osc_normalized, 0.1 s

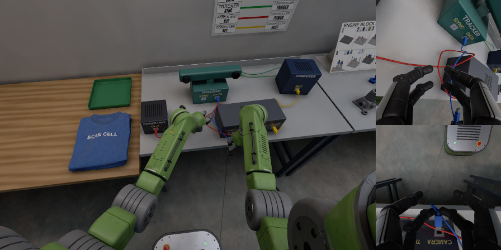R 471 -281 916, 0 -1 -100, -7 100 -1, 59, tips 18 -38 147, 18 38 147, -18 9 143, -18 -9 144. L 613 -127 956, 51 -39 -77, 27 -78 57, 20, tips 18 18 146, 18 -18 146, -18 -18 146, -18 18 146. Base. Head -6 55. Camera 105 -9 1674, 57 -6 -82, -11 -99 0

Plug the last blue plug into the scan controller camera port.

[0.000, 0.000, 0.000, 0.000, 0.000, 0.000, 0.05, 0.000, 0.000, 0.000, 0.000, 0.000, 0.000, 0.000, 0.000, 0.000, 0.000, 0.000, 0.000, 0.006, -0.015, -0.013, 0.000, 0.000, 0.000, 0.69, 0.000, 0.000, 0.000, 0.000, 0.000, 0.000, 0.000, 0.000, 0.000, 0.000, 0.000, 0.000, 0.000, 0.000, 0.000, 0.000, 0.000]
